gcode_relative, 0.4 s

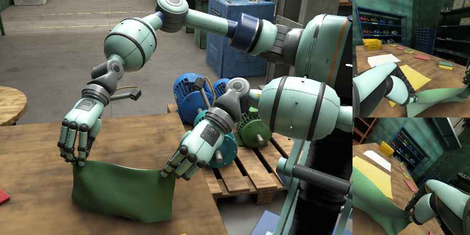R 705 -417 110, 40 5 -91, 85 36 39, 0, tips 15 38 125, 22 51 126, 3 48 125, -12 47 122. L 631 -238 110, 35 -52 -78, -91 -39 -14, 0, tips 16 -38 125, 16 -52 126, 7 -44 67, -10 -42 59. Camera 1062 81 521, -73 -50 -47, -57 82 0

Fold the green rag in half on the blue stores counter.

T1 G91 G1 X-52.4 Y-22.3 Z-29.2 A1.2 B-2.7 C-0.1 S0.0
T2 G91 G1 X-51.9 Y-22.3 Z-29.2 A0.6 B-0.9 C-0.1 S0.0
